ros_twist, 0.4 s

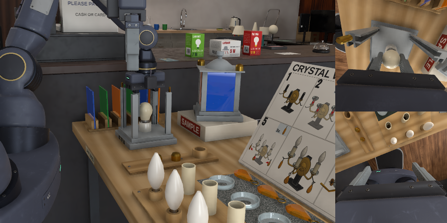R 343 -55 294, 0 0 -100, 0 -100 0, 110. L 395 320 91, 0 0 -100, 92 39 0, 43. Base. Camera 321 -772 382, 13 96 -26, 99 -12 2

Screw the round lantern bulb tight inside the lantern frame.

right_twist: {linear: {x: 0.000, y: 0.000, z: 0.000}, angular: {x: 0.00, y: 0.00, z: 0.00}}
right_gripper: {position: 0.110}
left_twist: {linear: {x: 0.000, y: 0.000, z: -0.002}, angular: {x: -0.01, y: 0.00, z: -1.64}}
left_gripper: {position: 0.038}
cmd_vel: {linear: {x: 0.000, y: 0.000}, angular: {z: 0.000}}
